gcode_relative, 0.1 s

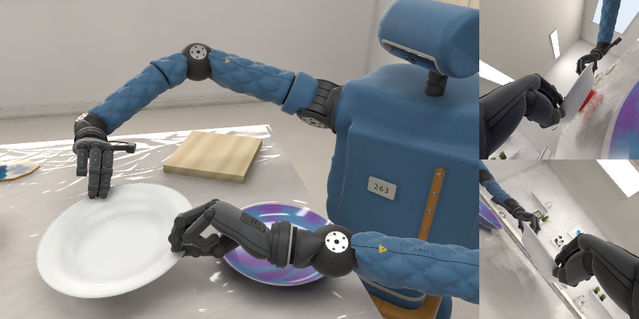R 631 -438 90, 61 55 -57, 20 59 78, 0, tips 17 41 122, 24 58 124, 6 53 122, -14 43 56. L 650 -216 89, 51 -66 -55, -4 62 -79, 0, tips 17 -41 121, 25 -58 124, 6 -54 122, -14 -43 56. Camera 982 119 499, -72 -50 -49, -57 82 0

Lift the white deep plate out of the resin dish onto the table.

T1 G91 G1 X3.8 Y-4.4 Z-2.4 A0.0 B0.0 C0.0 S0.5
T2 G91 G1 X3.4 Y-3.9 Z-2.4
